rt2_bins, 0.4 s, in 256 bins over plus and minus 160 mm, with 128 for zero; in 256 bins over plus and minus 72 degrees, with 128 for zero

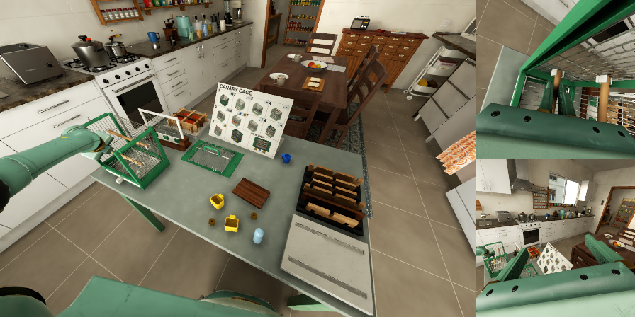R 467 -188 681, 81 59 -7, 58 -75 32, 110. L 552 689 115, 49 43 -76, 87 -24 42, 11. Base. Head 10 47. Camera 138 14 614, 68 12 -73, 17 -98 0

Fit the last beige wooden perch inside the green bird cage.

0 128 128 128 128 128 128 0 128 128 128 128 128 128 191 128 128 128 128 128
